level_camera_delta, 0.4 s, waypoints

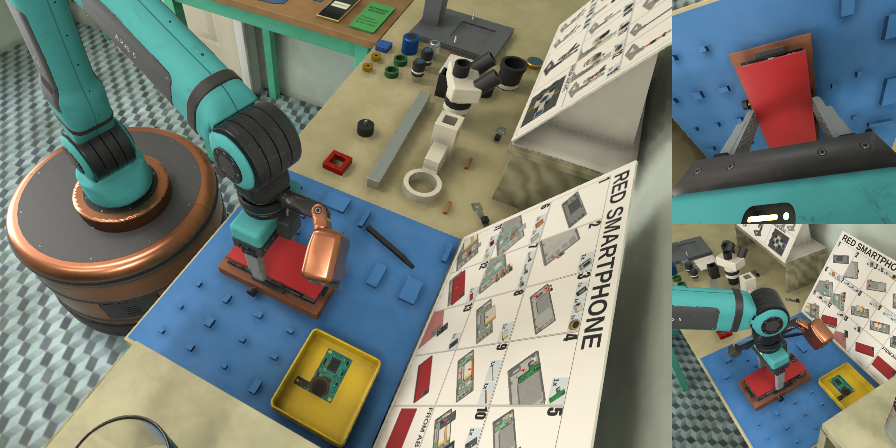R -85 589 392, 0 100 0, 46 0 89, 76. Camera 639, 2 80 61, 100 -2 0

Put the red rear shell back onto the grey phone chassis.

R497504500500501500494
